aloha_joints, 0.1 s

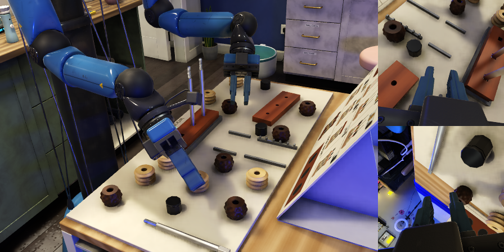R joints -2 15 79 -8 -44 131, 704 -216 90, 78 -7 -63, -49 57 -66, 28. L joints 8 0 97 44 -74 -63, 528 125 72, 43 -61 -66, -79 -61 5, 24. Torso joints 780. Base. Camera 1149 -620 559, -64 58 -50, 70 71 -7
[0.131, -0.006, 1.688, 0.764, -1.296, -1.091, 0.25, -0.031, 0.268, 1.377, -0.133, -0.760, 2.294, 0.29, 0.780, 0.000, 0.000, 0.000]

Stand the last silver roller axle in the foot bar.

[0.131, -0.006, 1.688, 0.764, -1.296, -1.091, 0.25, 0.015, 0.338, 1.283, -0.013, -0.773, 2.327, 0.29, 0.780, 0.000, 0.000, 0.000]
